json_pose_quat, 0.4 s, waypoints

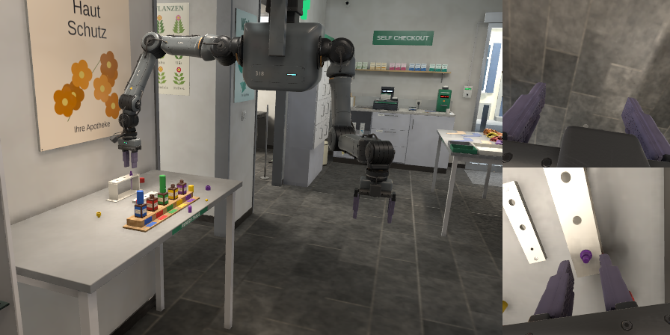R 147 -662 1015, 0 0 -100, -10 -99 0, 33. L 465 420 1026, 0 0 -100, 0 -100 0, 94. Base. Camera 1745 386 1473, -93 -27 -24, -29 96 3
{"right": {"position": [0.147, -0.662, 1.015], "rotation": [0.000, 0.999, -0.052, 0.001], "gripper": 0.033}, "left": {"position": [0.465, 0.420, 1.026], "rotation": [0.000, -1.000, 0.000, 0.000], "gripper": 0.094}, "base": [0.000, 0.000, 0.000]}

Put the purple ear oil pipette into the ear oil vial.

{"right": {"position": [0.147, -0.662, 0.981], "rotation": [0.001, 0.999, -0.053, 0.001]}}
